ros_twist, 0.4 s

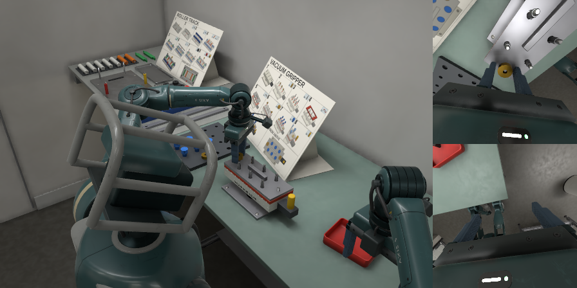R 376 -282 200, 0 0 -100, 0 -100 0, 110. L 492 289 100, 0 0 -100, -90 -44 -1, 38. Base. Camera -160 -534 821, 48 69 -54, 82 -57 -1

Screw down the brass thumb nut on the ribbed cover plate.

right_twist: {linear: {x: 0.000, y: 0.000, z: 0.000}, angular: {x: 0.00, y: 0.00, z: 0.00}}
right_gripper: {position: 0.110}
left_twist: {linear: {x: 0.000, y: 0.000, z: 0.003}, angular: {x: 0.00, y: -0.01, z: -0.54}}
left_gripper: {position: 0.024}
cmd_vel: {linear: {x: 0.000, y: 0.000}, angular: {z: 0.000}}
